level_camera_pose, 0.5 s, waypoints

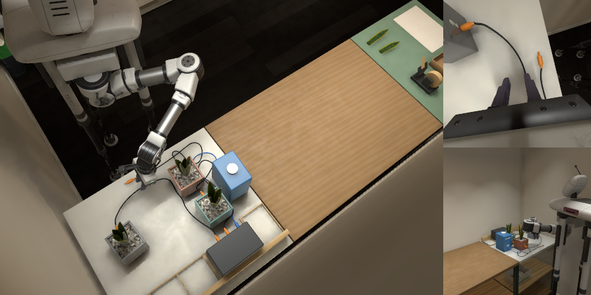R -271 1373 469, -27 94 -19, -53 2 85, 30. Base. Camera 1465, 3 91 42, 100 -4 0
R432843367473594481447502585030 B500500500

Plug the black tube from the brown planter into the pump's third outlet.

R420851379464593496474495596030
